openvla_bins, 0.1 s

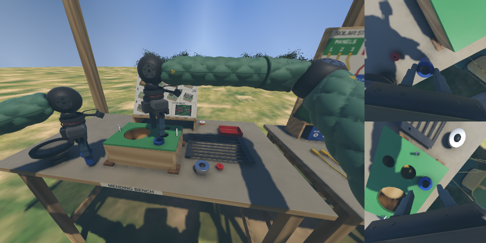R -95 28 469, 0 91 42, 59 34 -73, 58. L -391 117 495, -1 91 42, 59 34 -73, 42. Camera 397, 0 -91 -42

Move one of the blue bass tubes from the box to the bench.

128 128 128 128 128 128 135 128 132 130 128 128 128 55
